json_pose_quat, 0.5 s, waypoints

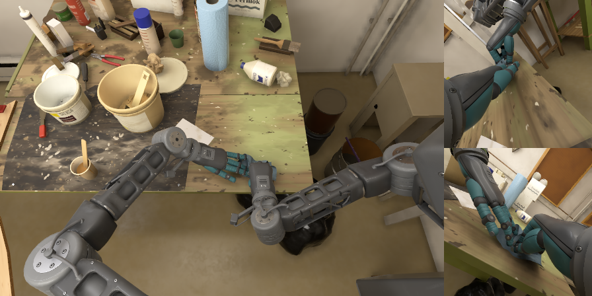R 441 103 816, 47 -5 -88, 87 -12 47, 0, tips 13 45 125, 17 55 127, 6 45 63, -10 43 56. L 473 211 792, 7 -13 -99, 24 97 -11, 22, tips 56 -104 74, 27 -141 99, 12 -141 113, -23 -145 97. Base. Camera 145 215 1587, 46 -3 -89, -13 -99 -4
{"right": {"position": [0.441, 0.103, 0.816], "rotation": [0.181, 0.732, 0.636, 0.165], "gripper": 0.000, "thumb": [0.013, 0.045, 0.125], "index": [0.017, 0.055, 0.127], "middle": [0.006, 0.045, 0.063], "ring": [-0.010, 0.043, 0.056]}, "left": {"position": [0.473, 0.211, 0.792], "rotation": [0.041, 0.118, 0.990, -0.058], "gripper": 0.022, "thumb": [0.056, -0.104, 0.074], "index": [0.027, -0.141, 0.099], "middle": [0.012, -0.141, 0.113], "ring": [-0.023, -0.145, 0.097]}, "base": [0.000, 0.000, 0.000]}

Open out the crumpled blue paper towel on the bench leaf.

{"right": {"position": [0.438, 0.102, 0.809], "rotation": [0.178, 0.731, 0.639, 0.158], "thumb": [0.018, 0.067, 0.116], "index": [0.022, 0.028, 0.115], "middle": [0.006, 0.044, 0.063], "ring": [-0.010, 0.043, 0.055]}, "left": {"position": [0.468, 0.215, 0.797], "rotation": [0.042, 0.111, 0.991, -0.061], "gripper": 0.030, "index": [0.027, -0.145, 0.095], "middle": [0.005, -0.154, 0.101], "ring": [-0.025, -0.151, 0.089]}}
